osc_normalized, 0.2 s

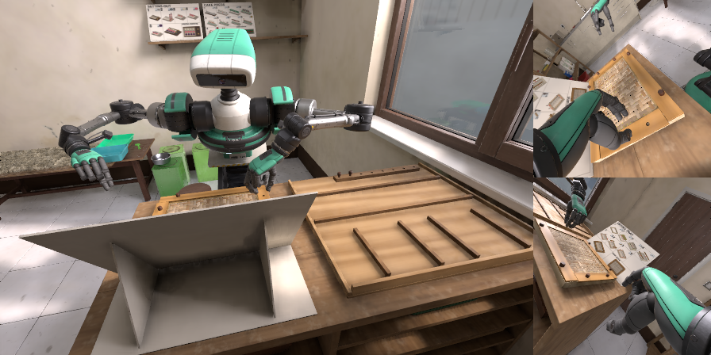R 425 -383 113, 35 33 -88, 64 60 48, 50, tips 15 2 124, 15 91 125, 6 44 74, -9 40 66, -21 40 59. L 464 91 80, 1 -1 -100, -10 99 -1, 24, tips 15 -27 124, 23 -66 126, 7 -66 125, -10 -40 66, -22 -39 60. Base. Camera 1098 70 476, -87 5 -49, 8 100 -4

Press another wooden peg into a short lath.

[0.000, 0.000, 0.000, 0.000, 0.000, 0.000, -0.04, 0.000, 0.000, 0.000, 0.000, 0.000, 0.000, 0.000, 0.000, 0.000, 0.000, 0.000, 0.000, 0.000, 0.000, 0.000, -0.024, 0.291, 0.001, 0.000, 0.000, 0.000, 0.50, 0.000, 0.000, 0.000, 0.000, 0.000, 0.000, 0.000, 0.000, 0.000, 0.000, 0.000, 0.000, 0.000, 0.000, 0.000, 0.000, 0.000, 0.000]
